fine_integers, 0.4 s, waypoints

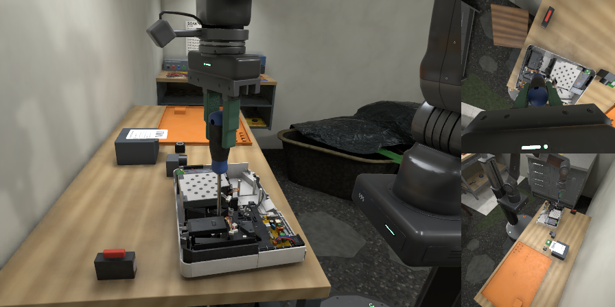R 552 119 228, -1 0 -100, 58 -81 -1, 32. Camera 566 523 379, -7 -91 -41, -100 6 5
55203,11889,22760,-29846,-9602,200,3214

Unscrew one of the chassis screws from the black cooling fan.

55196,11885,22434,-22872,-21473,172,2293
